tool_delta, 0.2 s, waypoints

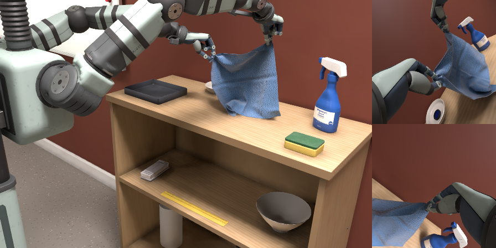R 273 223 1205, 14 96 26, 69 -28 67, 0, tips 12 32 106, 14 43 105, 5 37 54, -8 35 48. L 90 293 1286, 51 86 0, -84 49 -25, 0, tips 14 -32 103, 14 -45 104, 6 -37 53, -8 -36 47. Camera 1361, 0 39 92, 100 -1 0

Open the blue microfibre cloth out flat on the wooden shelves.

R498521494490497500501t501514496i502490496m500500500r500500500 L479461482518500506500t500494498i501506498m500500500r500500501
